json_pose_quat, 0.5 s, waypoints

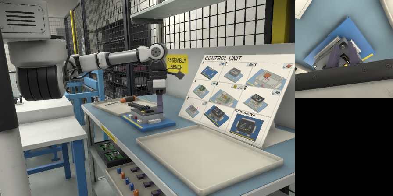R 674 13 917, 0 0 -100, -69 -73 0, 21. Base. Camera 48 -628 1145, 65 74 -20, 75 -66 -5
{"arm": {"position": [0.674, 0.013, 0.917], "rotation": [0.001, -0.929, 0.369, -0.001], "gripper": 0.021}, "base": [0.000, 0.000, 0.000]}

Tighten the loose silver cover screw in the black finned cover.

{"arm": {"position": [0.675, 0.013, 0.918], "rotation": [0.002, -0.980, -0.199, -0.001], "gripper": 0.012}}
